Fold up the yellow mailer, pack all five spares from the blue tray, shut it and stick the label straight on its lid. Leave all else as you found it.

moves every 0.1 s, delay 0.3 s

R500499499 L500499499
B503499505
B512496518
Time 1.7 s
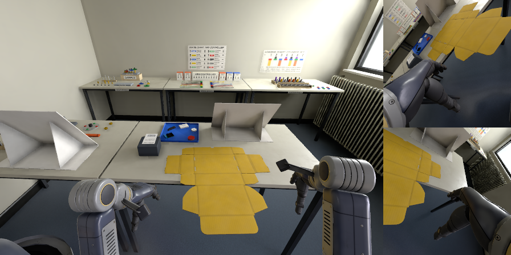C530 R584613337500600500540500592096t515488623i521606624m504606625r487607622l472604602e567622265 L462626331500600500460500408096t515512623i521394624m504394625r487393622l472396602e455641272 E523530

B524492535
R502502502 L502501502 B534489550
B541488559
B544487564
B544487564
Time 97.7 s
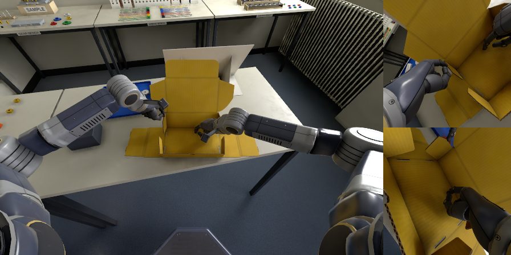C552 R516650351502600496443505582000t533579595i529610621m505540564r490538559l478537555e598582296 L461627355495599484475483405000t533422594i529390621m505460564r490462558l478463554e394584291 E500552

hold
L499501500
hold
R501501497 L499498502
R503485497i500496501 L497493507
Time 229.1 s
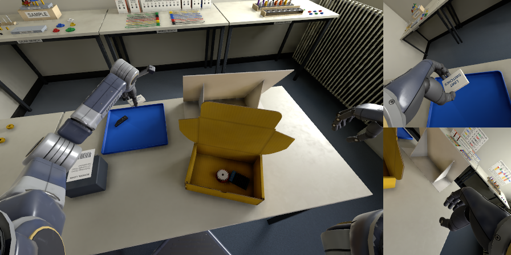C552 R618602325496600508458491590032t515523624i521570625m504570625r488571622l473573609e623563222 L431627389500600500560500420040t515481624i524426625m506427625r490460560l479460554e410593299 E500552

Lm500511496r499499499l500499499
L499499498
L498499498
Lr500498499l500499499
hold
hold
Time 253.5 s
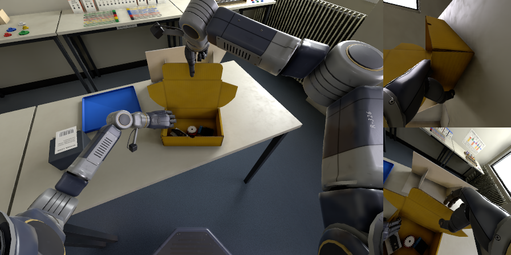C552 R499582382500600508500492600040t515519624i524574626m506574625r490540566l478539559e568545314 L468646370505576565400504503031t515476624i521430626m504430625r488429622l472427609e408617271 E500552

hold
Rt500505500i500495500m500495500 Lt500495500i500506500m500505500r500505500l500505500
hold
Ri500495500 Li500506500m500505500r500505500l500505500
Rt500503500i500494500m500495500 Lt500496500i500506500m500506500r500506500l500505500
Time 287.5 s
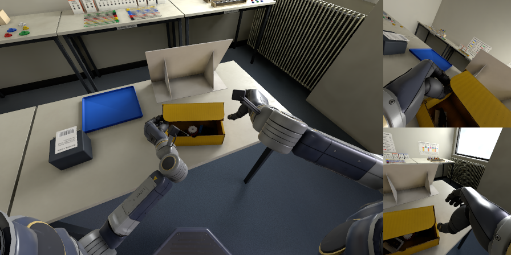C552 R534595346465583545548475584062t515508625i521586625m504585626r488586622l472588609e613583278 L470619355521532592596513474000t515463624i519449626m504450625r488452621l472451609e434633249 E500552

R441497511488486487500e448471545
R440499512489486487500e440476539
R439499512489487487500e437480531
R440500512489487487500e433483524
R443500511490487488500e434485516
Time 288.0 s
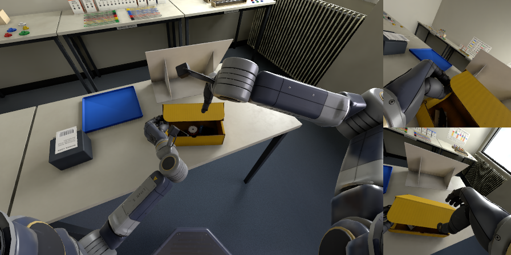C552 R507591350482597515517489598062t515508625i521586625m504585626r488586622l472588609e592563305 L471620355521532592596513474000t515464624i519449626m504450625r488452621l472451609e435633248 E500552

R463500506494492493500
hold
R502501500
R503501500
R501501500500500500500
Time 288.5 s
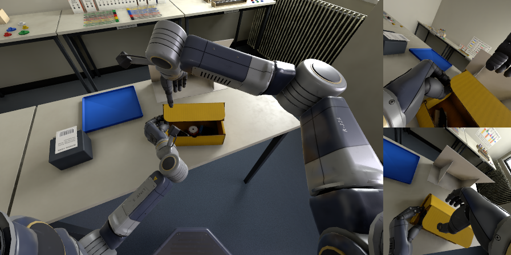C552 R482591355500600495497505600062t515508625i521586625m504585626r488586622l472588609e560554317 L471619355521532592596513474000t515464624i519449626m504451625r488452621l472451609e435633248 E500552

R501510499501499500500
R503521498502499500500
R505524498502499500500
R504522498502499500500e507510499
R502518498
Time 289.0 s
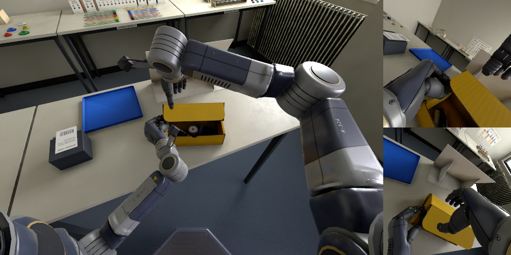C552 R482594355500600497496503600062t515508625i521586625m504585626r488586622l472588609e560555317 L471619355521532592596513474000t515464624i519449626m504451625r488452621l472451609e435633248 E500552

R501513499
R501507499
hold
hold
Lt499492498i501506498m500500499
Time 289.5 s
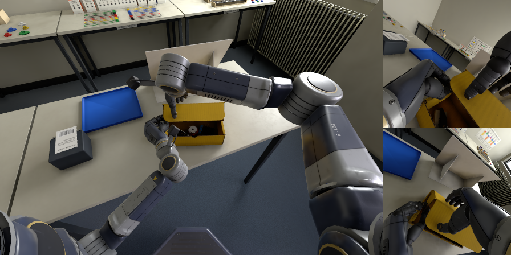C552 R484604355500600499495501600062t515508625i521586625m504585626r488586622l472588609e563561317 L471619355521532592596513474000t515464624i519449626m504451625r488452621l472451609e435633248 E500552

Lt500499500i500501500m500500499
Lt500501500i500499500m500499500r500498500l500498500
Lt500503500i499498500m500497501r500497500l500497500
R500500499 Lt499504500i499494501m500496501r500495500l500496500
Lt499507499i499488500m500489500r500489500l500490500
Lt500508500i500487500m500488500r500491500l499486500
Lt500504500i501491499m500489500r499488501l500489500
Lt500501500i502496499l500492500
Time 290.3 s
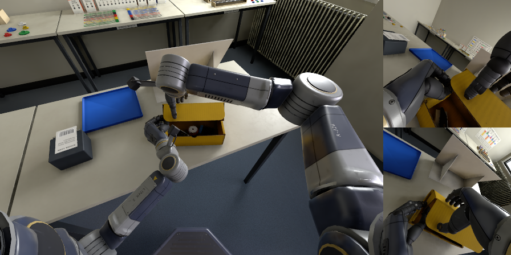C552 R484604355500600499495501600062t515508625i521586625m504585626r488586622l472588609e563561316 L471620355521533592596513473005t515467625i519446626m504448626r488449621l473448609e435633248 E500552

Lt500499500l500496500
L500500499i501500500r500498500l500497500
Lt500499500
hold
hold
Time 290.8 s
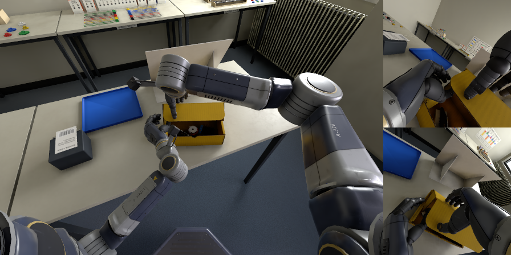C552 R484604354500600499495501600062t515508625i521586625m504585626r488586622l472588609e563561316 L471620355521533592595513473023t515473624i521434625m504435626r487435622l472433609e435633248 E500552

L499499494e500500496
L497495486e501501488
Rt499500500 L495492481e492499490
L491491480e474494502
L486493481e461490509
L475497486e455485509
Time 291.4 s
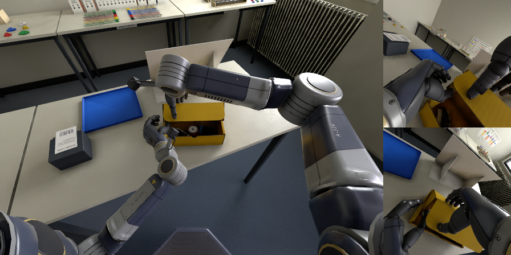C552 R484604354500600499495501600062t515508625i521586625m504585626r488586622l472588609e563561316 L470619352521533592596513473023t515472624i521434626m504435626r488434622l472432609e435633245 E500552

L465499493e452481504
Rt501500500 L460499497e454477497
L461499497e460477492
L476500497
L492500498
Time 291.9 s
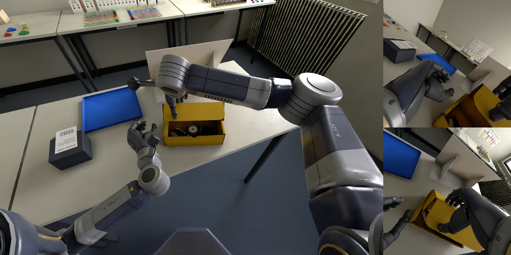C552 R484604354500600499495501600062t514508624i521586625m504585626r488586622l472588609e563561316 L457617345521533592595513473022t515472624i521434626m504435626r488434622l472432609e414626248 E500552

hold
hold
Rm501500500
L501499499
hold
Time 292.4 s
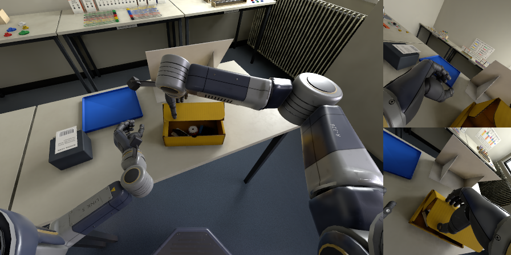C552 R484604354500600499495501600062t515508624i521586625m504585626r488586622l472588609e563561316 L448617344521533592595513473022t515472624i521434626m504434626r488434622l472432609e402620245 E500552

L501498499
hold
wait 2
Rm499500500 L496500507493506503500t500508500i500493500m500492500r500492500l500492500
L491500514486512506500t500516500i500484500m500485500r500489500l500486500
L489499517485515507500t500523500i500477500m500483500r500482501l499478500
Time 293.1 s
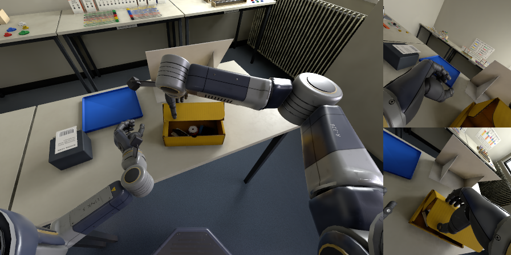C552 R484604354500600499495501600062t515508624i521586625m505585626r488586622l472588609e563561316 L448616344521533592596513473022t515472624i521434626m504434626r488434622l472432609e403620246 E500552

L489500517485515506500t500526500i500474500m500479501r500478501l499477497e472472513
L490499517484515506500t501524499i500477499m500473499r500474501l500480493
Rt500500499 L491499517484515507500t500518498m500478499r500478499l501487494
L491500517484515507500i500492499r500486498l500491495
L491500517484515506500i500496499
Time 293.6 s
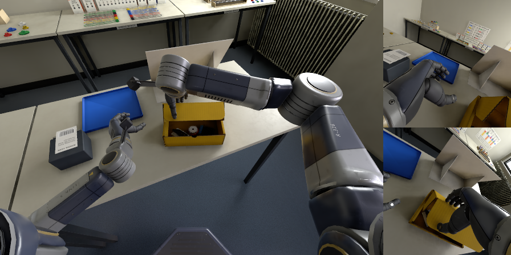C552 R484604354500600499495501600062t515508624i521586625m504586626r488586622l472588609e563561316 L444618351535554577587513452065t515494625i521411626m504416626r488416623l471409609e393611249 E500552

L492499517484515506500t500502500e481448527
Rt500500501m501500500 L492500517485515506500e487446528
L493500517485515506500e493452526
L494500517486515506500e499460525
L497500515490517505500
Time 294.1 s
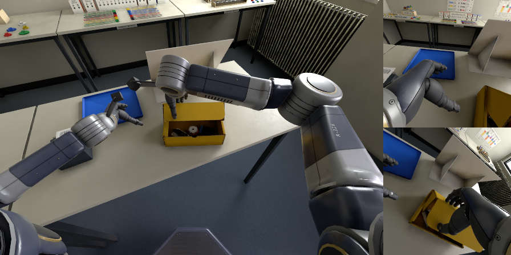C552 R484604354500600499495501600062t515508624i521586625m504586626r488586622l472588609e563561316 L439619360544578544567504426096t515512623i521395624m504394625r487393621l473399604e380587262 E500552

L501501513494518504500
L505501511498520503500
L507501510501522502500
L509501510502522501500
L510502509502522501500
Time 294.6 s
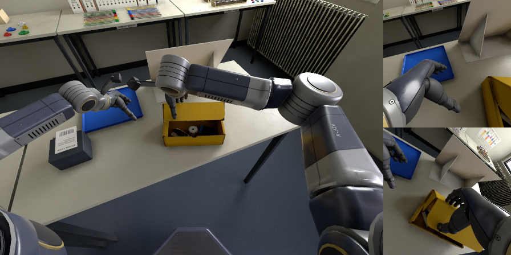C552 R484604354500600499495501600062t515508625i521586625m504586626r488586622l472588609e563561316 L436620368544589512542492409096t515512623i521394624m504394625r487393621l473399604e379568273 E500552

L510502509502522501500
L510501509502523501500e513512518
L510501509502523501500e515511519
L510502509503522501500e517512521
L510502509503522501500e520510523
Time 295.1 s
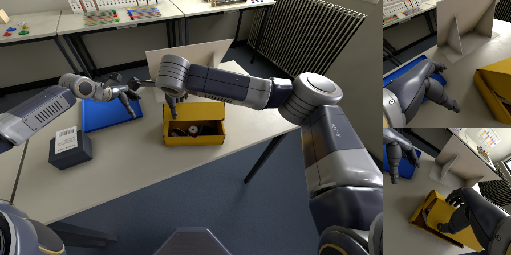C552 R484604354500600499495501600062t515508625i521586625m504586626r488586622l472588609e563561316 L441621374544590496501495400096t515512623i521394624m504394625r487393621l473399604e383572279 E500552

Rt499500500 L510501509502522501500e523506526
Rm499500500 L510501509502522501500e526502528
L512503508502520501500e527501526
L517509503502515500500e522503518
L521516497502509500500
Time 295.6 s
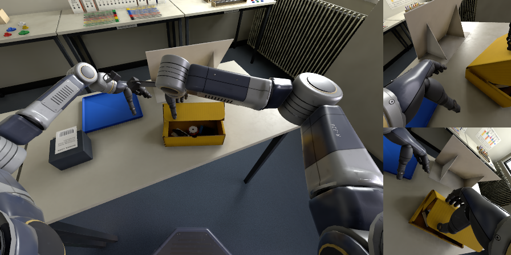C552 R484604354500600499495501600062t515508625i521586625m504586626r488586622l472588609e563561316 L445622379539591483463498407096t515512623i521394624m504394625r487393621l473399604e392577291 E500552

Rt500500499m500499500 L524522493
L527525490
Ri500499500 L529525490500500501500
Rt500500501 L527523491
Rt500500501m501499500 L517514494500500500500
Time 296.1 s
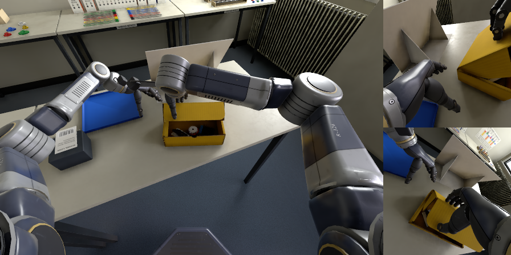C552 R484604354500600499495501600062t515508624i521586625m504586625r488586622l472588609e563561316 L455630380532591475439500421096t515512623i521394624m504394625r487393621l473399604e402580298 E500552

hold
hold
hold
hold
R501500497506501500500m500499499 L504500495
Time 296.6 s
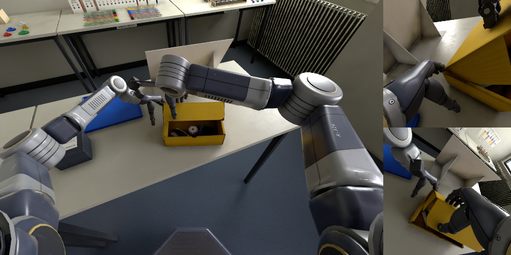C552 R484604354500600499495501600062t515508625i521586625m504586626r488586622l472588609e563561316 L465639377532591475439500421096t515512623i521394624m504394625r487393621l473399604e404586298 E500552

R501502494512502501500 L506501492
R501506493514501501500 L504501493
R501509493513500500500m499500500
R501511493513500500500t501500499e501503500
R501513494513500501500m499501501 Le501497502
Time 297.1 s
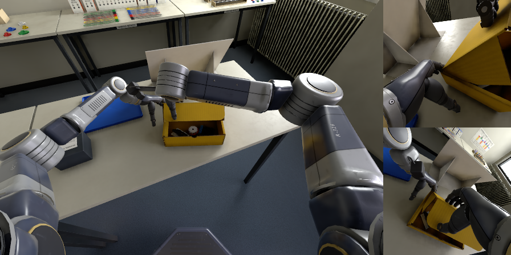C552 R484604354500600505496495600062t515508625i521585625m505585625r488586622l472588609e564561316 L466639376532591475439500421096t515512623i521394624m504394625r487393621l473399604e403587297 E500552

R501513495513500501500 Li500501500
R501513495512500501500m500500501 L501499499
R500509496507500500500
Rt500499501
hold
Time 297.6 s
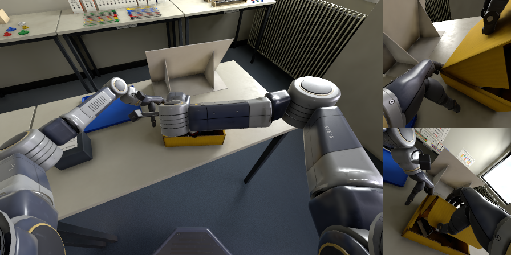C552 R484610352499595532497468595062t515509624i521585625m503586625r488586622l472588609e564564316 L466640375532591475439500421096t515512623i521394624m504394625r487393621l473399604e403586297 E500552

hold
Rm501500499
R501502499501500500500
R501508499504500500500
R501514499506500500500
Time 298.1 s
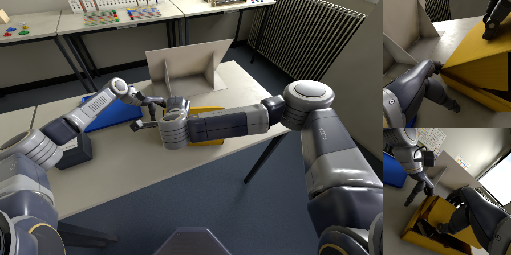C552 R484612352499592538497462592062t515508624i521585625m503586626r488586622l472588609e563565316 L466640375532591475439500421096t515512623i521395624m504394625r487393621l473399604e403586297 E500552

R501517501505500500500 L501499499
R501517503
R500515504500500500500
R501514503497500500500
R501510502493500500500t501502500m499499501e503502499
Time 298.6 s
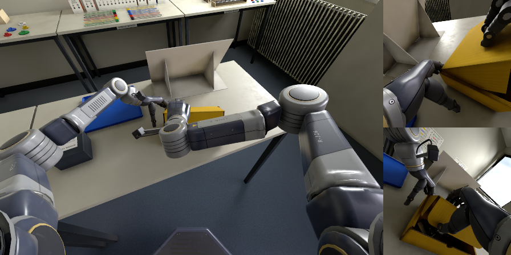C552 R484617352499590544497456590063t515508625i521585625m504586625r488586622l472588609e562569316 L466640375532591475439500421096t515512623i521395624m504394625r487393621l473399604e403586297 E500552

R501508502490500500500t501505500i500497500r500494500l500494500e503498500
R501507500488500500500t500509500i500495500m500498500e503498500
R501506499489500500500
R501503500493500500500m501497500r499498500
R501502499m500498500
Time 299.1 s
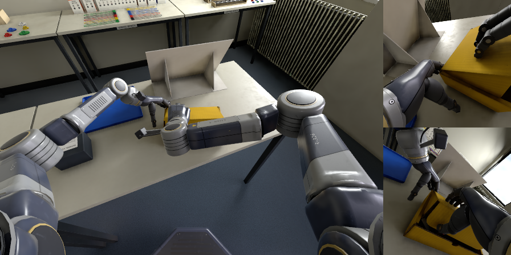C552 R484623353499593536496464593065t515506624i521586625m504587625r488585622l472586609e563571316 L467640375532591475439500421096t515512623i521395624m504394625r487393621l473399604e403586297 E500552

hold
Rt500503500i500499500m500499500
Rt500502500
R501501497498500500500t500501500i500499500m500499500
R502502495497500500500t500499500i500501500m500501500r500501500l500501500
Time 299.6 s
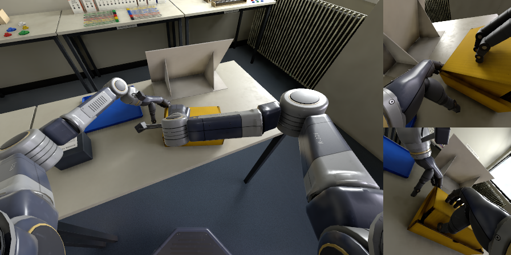C552 R484624353499596527496473596061t515509625i521583625m504586625r487581622l472582609e563571315 L467640375532591475439500421096t515512623i521395624m504394625r487393621l473399604e403586297 E500552

R502502493496500500500t500498500i500502500m500502500r500502500l500503500
R502501492495500499500t500497500i500503500m500503500r500503500l500504500
R501501492496500499500t500495500i500504500m500504500r500505500l500505500
R501501492496500500500t500488500i500513500m500512500r501515500l500512497
R501502492495500500500t500483499i500518499m500516500r501524499l500516494
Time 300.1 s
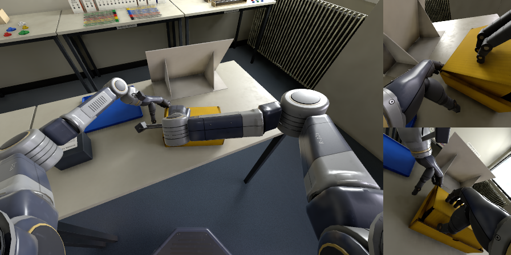C552 R484625351499597524496476597065t515507625i521586625m504589625r487583622l472583609e564571315 L467640375532591475439500421096t515512623i521395624m504394625r487393621l473399604e403586297 E500552

R501503493495500500500i500516498m500516499r501523498
R501503494496500500500m500513499r500510499l500508496
R501503494496500500500i500502499m501508499r499500500
R501505495495500500500i500498501m501504500r500497501
R501508495493500500500m501500501r500497500l500501500
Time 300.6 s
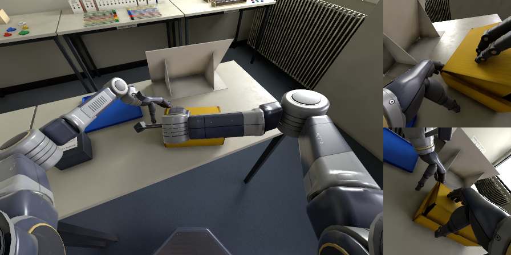C552 R484625348500599517496483598096t515492624i521604625m504604625r488604622l472598605e564571315 L467640375532591475439500421096t515512623i521395624m504394625r487393621l473399604e403586297 E500552

R501511495491500500500i500495502m500497501e499501500
R501512495490500500500i500494502m500495501r500497500l500501500e499501500
R500507497493500500500i500495502m500493501r500499500e501504499
Rm500491502r500501500e501504499
R501501498i499500500m500490502r500501500
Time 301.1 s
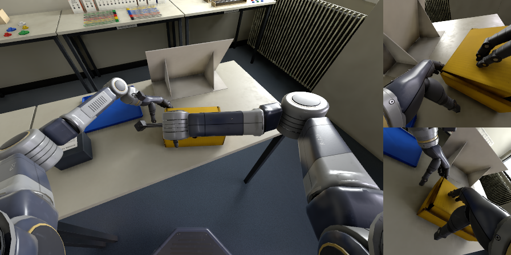C552 R484628345500600506496494600096t515488623i521609623m504615624r488607621l472604602e564572315 L467640375532591475439500421096t515512623i521395624m504394625r487393621l473399604e403586297 E500552

Ri500501500m500490502
Rm500489502
Rm500490502
Rm500491502
hold
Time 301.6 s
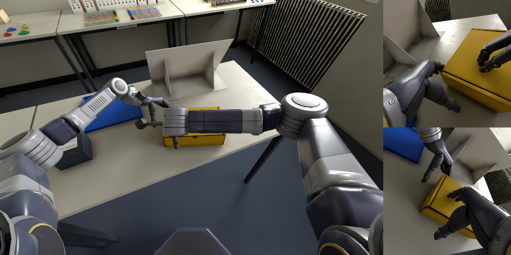C552 R484630344500600501496499600096t515488623i521604625m504612624r488607621l472604602e564573315 L467640375532591475439500421096t515512623i521395624m504394625r487393621l473399604e403586297 E500552

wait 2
Rm500493501
R501500498 L497496500
R501497498 L491488503
R501493498 L486482506
R501490499m500501500 L484481507
R501489499m500505499 L484482506
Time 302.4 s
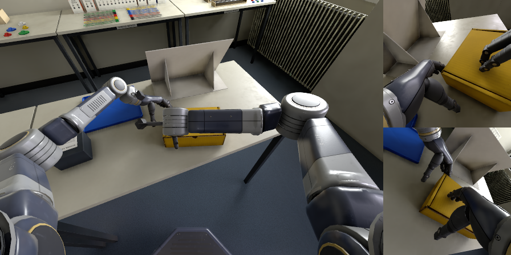C552 R484630344500600501496499600096t515488623i521606624m504605625r488607621l472604602e564573315 L466639375532591475439500421096t515512623i521395624m504394625r487393621l473399604e403586297 E500552

R501490499m500506499 L484482506
R501492499 L488485505
L494492502
Rm500501500
hold
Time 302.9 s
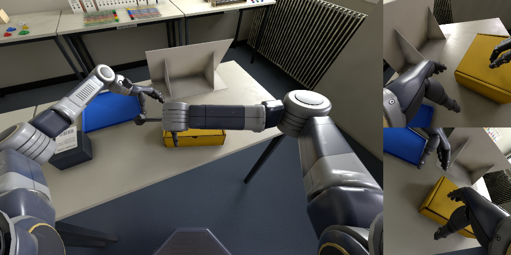C552 R484625344500600500496500600096t515488623i521606624m504605625r488607621l472604602e565571315 L456629379532591475439500421096t515512623i521395624m504394625r487393621l473399604e402581298 E500552

R500499499
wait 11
R512489499502494501500t500509501i500492501m500495500r500494500l500497502e517492498 L481488487495493503500e484488491
R522479499503489502500e535487494 L461478475490487506500e470478481
R527475499503488502500t500508501i500493501m500495500r500494500 L452474470488485507500e469475476
R527476499503487502500t500506500i500495500m500495500r500494500l500497502 L453476470488485507500e474476477
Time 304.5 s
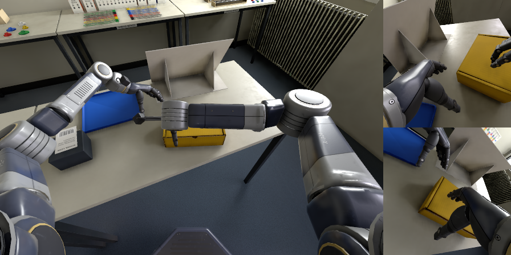C552 R484625344500600500496500600096t515488623i521606624m504606625r488607621l472604602e564571315 L455628380532591475439500421096t515512623i521395624m504394625r487393621l473399604e402580298 E500552

R531481500503485503500t500506500i500495500m500495500r500494500l500496502 L452481471487484507500e478477477
R535486501504483504500i500496500m500495500r500494500 L452486471487484507500e482480479
R540491501505481504500t500506500i500496500m500495500r500494500 L451491470487484507500e484481478
R544496499505479504500t500506500i500495500m500495500r500494500l500498501 L450495469487484508500e487484480
R546498499505477504500t500506500m500495500r500494500 L449497469486484508500e489484481
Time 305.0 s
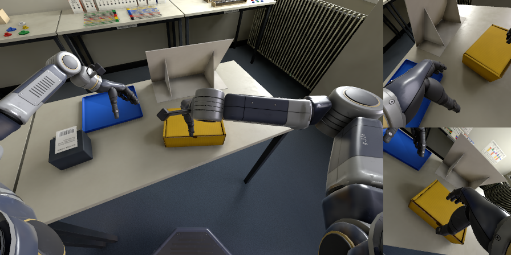C552 R498613344495600505472494596081t515500624i521594626m504598625r488597621l472599605e587565308 L431617365529589464464475410096t515512623i521395624m504394625r487393621l473399604e386568285 E500552

R546499500505477504500t500505500i500495500m500495500r500494500l501498501 L450499469487485507500e491486484
R543499501505479504500t500505500i500495500m500495500r500494500l501497501 L454499472488486507500
R539498502505482504500t500504500i500495500m500495500r500495500l500496502 L458499475489487506500
R538499502504482504500t500504500i500495500m500495500r500495500l500497501e509539469 L458501475489487506500e496490492
R541499502504479503500t500504500i500495500m500495500r500495500l500494502e499554475 L455500473488486507500e499488493
